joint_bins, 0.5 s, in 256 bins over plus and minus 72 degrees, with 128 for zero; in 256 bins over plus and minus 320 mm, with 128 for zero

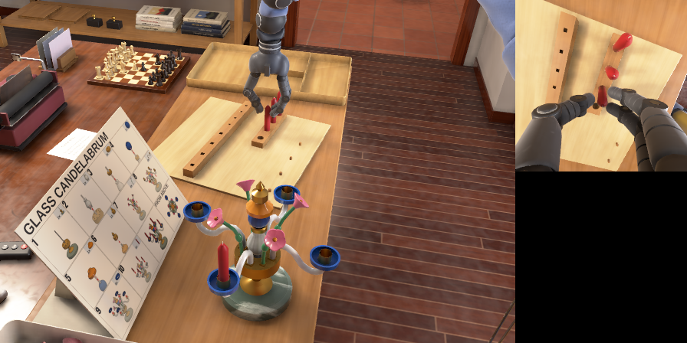R joints 26 122 -60 98 -56 24 -62, 301 -947 101, 0 0 -100, -82 58 0, 20, tips 0 -22 177, 15 20 178, -15 20 179. Torso joints 581. Base. Camera 961 223 861, -38 -71 -59, -89 46 3

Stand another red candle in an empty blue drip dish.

128 127 127 128 129 127 128 17 128 130 128 128 126 128 128 126 128 128 128 128 128
